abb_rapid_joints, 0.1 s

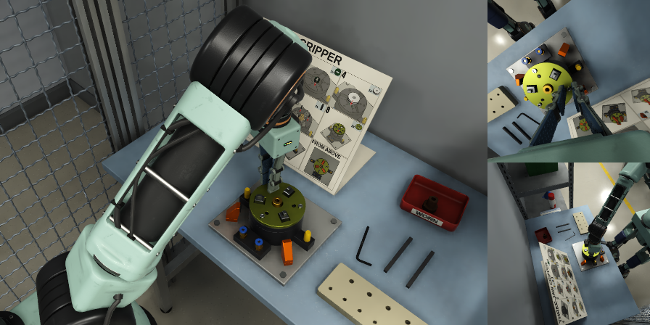R joints 25 35 44 109 -33 48 -128, 486 70 106, 0 -1 -100, 27 96 -1, 16. Torso joints 405. Base. Camera -28 -317 867, 50 45 -74, 67 -74 1
MoveAbsJ [25.2,35.5,43.7,109.4,-32.9,48.4,-128.3], vmax, fine, tool0;
g_MoveTo 16.4;
Set_torso [404.6];
Set_base [0.0,0.0,0.0];

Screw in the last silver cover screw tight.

MoveAbsJ [25.1,35.6,43.5,109.3,-32.9,48.3,-128.0], vmax, fine, tool0;
Set_base [0.1,0.0,0.0];
